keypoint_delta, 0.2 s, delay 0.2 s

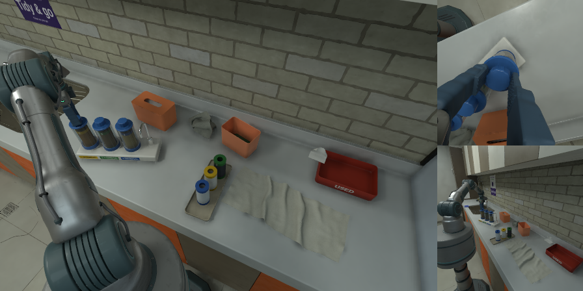R -616 691 750, 0 100 0, -48 0 88, 41. Base. Camera 901, 1 76 65, 100 -1 0

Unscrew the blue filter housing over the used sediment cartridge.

R496499495508499519491499482 B500500500
